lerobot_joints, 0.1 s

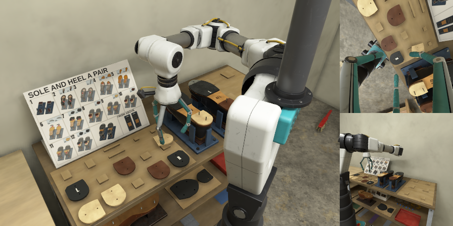R joints 80 42 -76 129 -93 101 -15, 327 -92 167, 0 -1 -100, 19 -98 1, 88, tips 0 -50 199, 44 25 199, -44 25 199. Torso joints 364. Base. Camera -67 510 823, 42 -66 -62, -84 -54 0
{"j1.pos": 79.8, "j2.pos": 41.7, "j3.pos": -75.7, "j4.pos": 129.0, "j5.pos": -93.4, "j6.pos": 101.4, "j7.pos": -15.3, "grip.pos": 50, "thumb_x.pos": 0.0, "thumb_y.pos": -50.3, "thumb_z.pos": 198.9, "index_x.pos": 44.1, "index_y.pos": 25.5, "index_z.pos": 199.1, "middle_x.pos": -43.7, "middle_y.pos": 24.9, "middle_z.pos": 199.5, "t1.pos": 364.2, "forward.pos": 0.0, "left.pos": 0.0, "turn_left.pos": 0.0}

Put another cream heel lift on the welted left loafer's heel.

{"j1.pos": 79.0, "j2.pos": 30.1, "j3.pos": -78.4, "j4.pos": 121.1, "j5.pos": -97.8, "j6.pos": 100.4, "j7.pos": -13.5, "grip.pos": 50, "thumb_x.pos": 0.0, "thumb_y.pos": -49.7, "thumb_z.pos": 198.9, "index_x.pos": 44.3, "index_y.pos": 25.7, "index_z.pos": 199.1, "middle_x.pos": -44.0, "middle_y.pos": 25.0, "middle_z.pos": 199.5, "t1.pos": 364.2, "forward.pos": 0.1, "left.pos": -0.1, "turn_left.pos": 0.0}
